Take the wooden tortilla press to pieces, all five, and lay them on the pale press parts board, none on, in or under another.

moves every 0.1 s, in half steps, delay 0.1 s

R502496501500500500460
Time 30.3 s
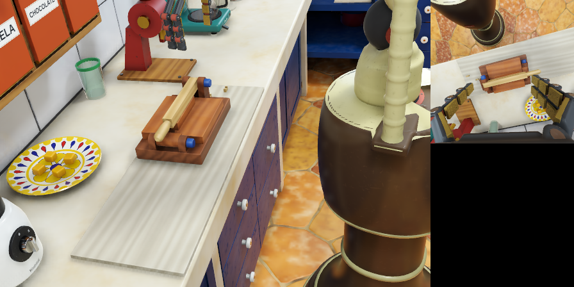C534 R475621541500600500454500411132e573516537

R504504507500498500460
R506514515500496500460
R509524522500496500500
R510530528500494500500
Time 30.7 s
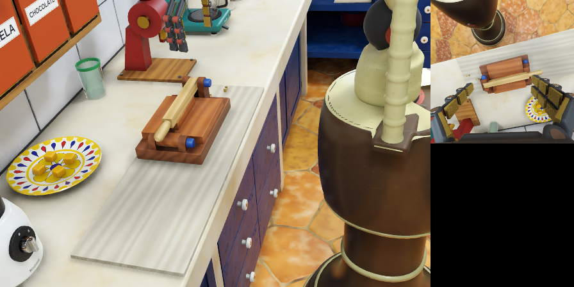C534 R475624544501600500456500410130e572516537

R512536534501492502460
R514540540501492502460
R514544542500490500460
R514546542500490500460
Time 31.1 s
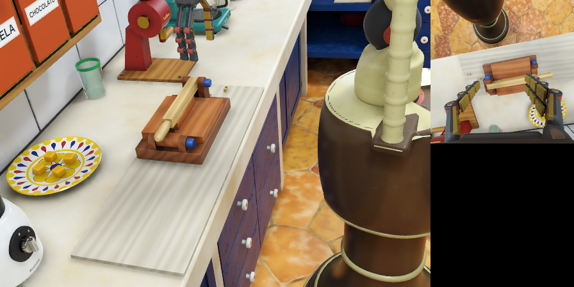C534 R477632551500600500461500408103e571517538

R514546542501490502460
R514546542502490501460
R514542540502492501464
R513540536501492502500
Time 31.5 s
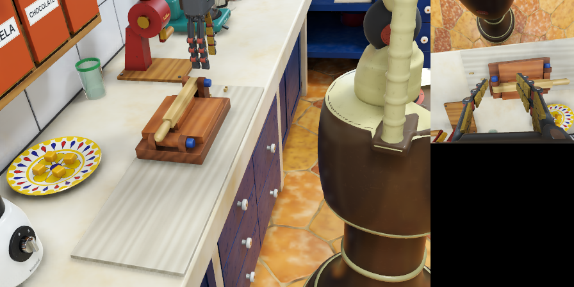C534 R480644561500600500469500405062e567519542

R513534530500494500500
R509524524502494499500
R506514515
hold
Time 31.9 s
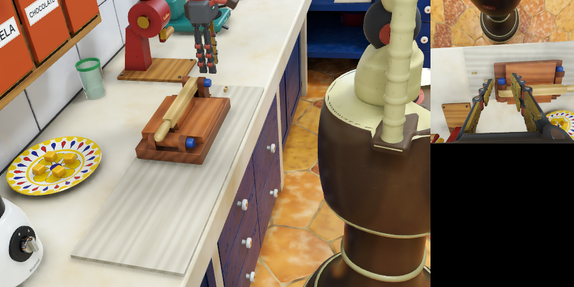C534 R481650566500600500473500404044e564520543

hold
hold
hold
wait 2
R505494503
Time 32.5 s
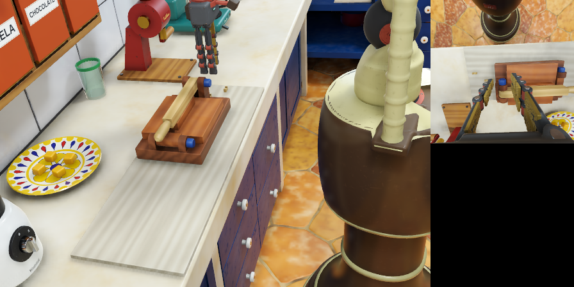C534 R481651566500600501473501404044e564520543

hold
hold
hold
R502496499498500501489
R502500499
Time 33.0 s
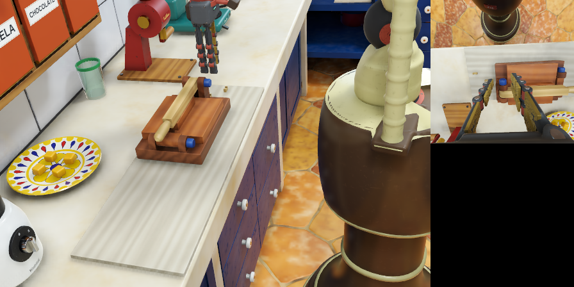C534 R482651566500600500473500404044e564520544

R502504501
R502508501
R502508501
R502508501
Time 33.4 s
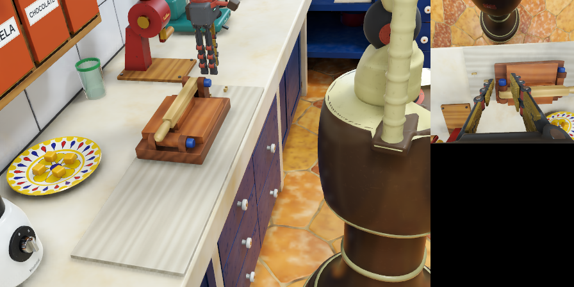C534 R482652566500600500473500404034e563521544

R502508501
R502508501
R502508501
R502510501
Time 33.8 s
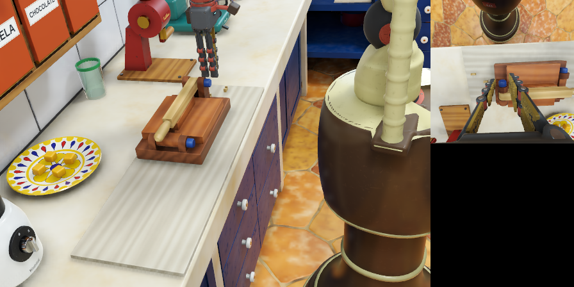C534 R481655566500600500473500404033e561521544

R502510501
R502508501
R502508501
R502508501
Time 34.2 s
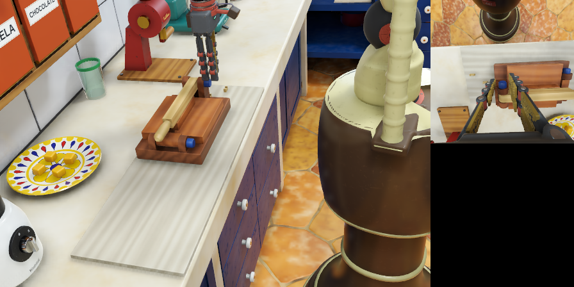C534 R481657566500600500473500404033e560522545

R502508501
R502508501
R502508501
R502508501
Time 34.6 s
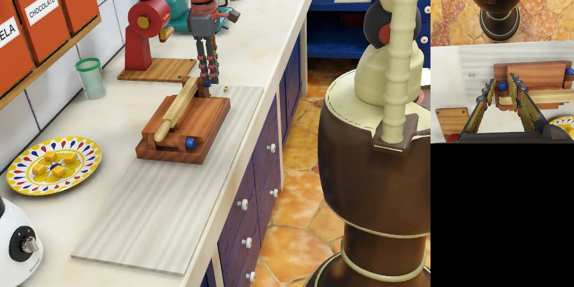C534 R481660566500600500473500404033e559523545

R502508501
R502508499
R502508499
R502508501
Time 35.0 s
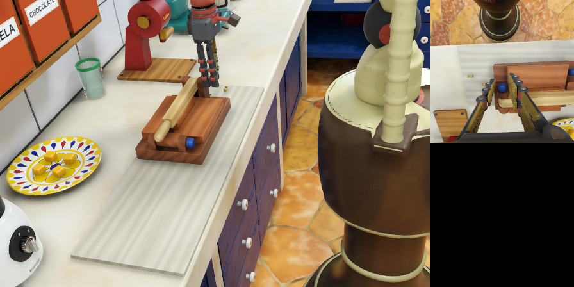C534 R481663566500600500473500404033e556524546

R502508501
R502506501
R502506501
hold
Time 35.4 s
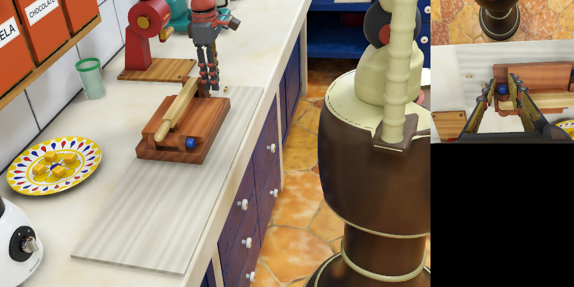C534 R481665566500600500473500404033e555524546

hold
hold
R502496499500500500495
hold
hold
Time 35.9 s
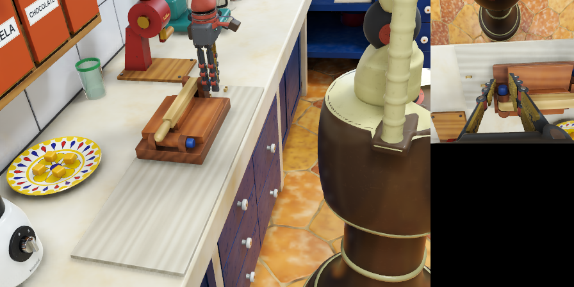C534 R481665566500600500473500404033e555525546

R502496499501500502506
hold
R502496499500500500500
hold
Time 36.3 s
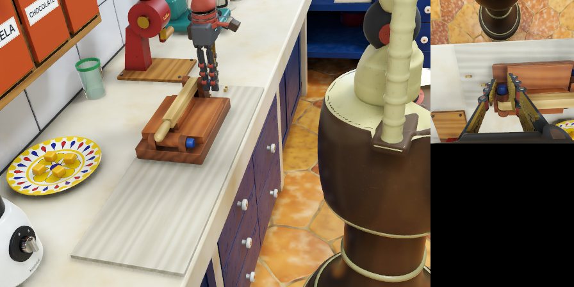C534 R481665566500600500473500404028e555524546

hold
hold
hold
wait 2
R501498502
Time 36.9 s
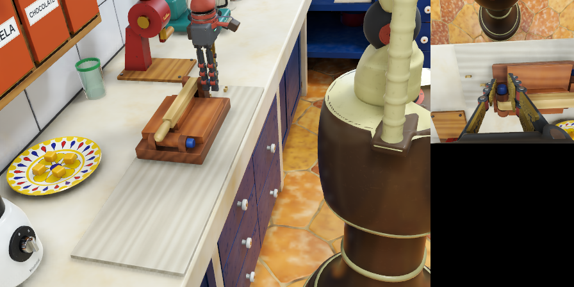C534 R480665566500600500473500404028e555524546

hold
hold
hold
hold
hold
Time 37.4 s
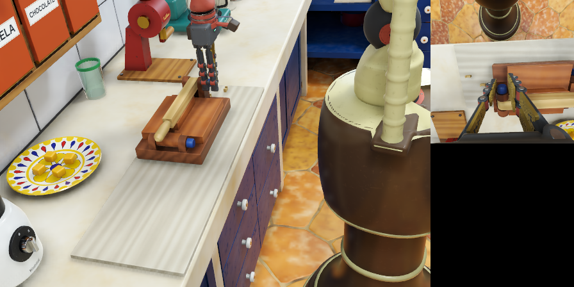C534 R480665566500600500473500404028e555525546

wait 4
R504498501
hold
hold
hold
R504496501500500500472
hold
hold
